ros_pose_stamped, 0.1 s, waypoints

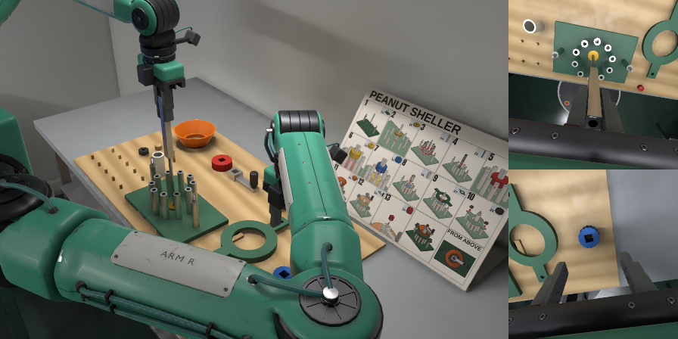R 483 -382 150, 0 0 -100, -17 -98 0, 70. L 489 -33 273, 0 0 -100, -17 -99 0, 16. Camera -71 -777 723, 63 55 -54, 66 -75 1
right_pose: {position: {x: 0.4833, y: -0.3816, z: 0.1497}, orientation: {x: -0.996, y: 0.088, z: 0.002, w: 0.002}}
right_gripper: {position: 0.0700}
left_pose: {position: {x: 0.4890, y: -0.0327, z: 0.2726}, orientation: {x: 0.996, y: -0.086, z: 0.000, w: 0.001}}
left_gripper: {position: 0.0159}

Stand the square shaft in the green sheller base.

right_pose: {position: {x: 0.4830, y: -0.3809, z: 0.1499}, orientation: {x: -0.996, y: 0.087, z: 0.003, w: -0.001}}
right_gripper: {position: 0.0706}
left_pose: {position: {x: 0.4903, y: -0.0316, z: 0.2611}, orientation: {x: 0.996, y: -0.085, z: 0.000, w: 0.000}}
left_gripper: {position: 0.0101}
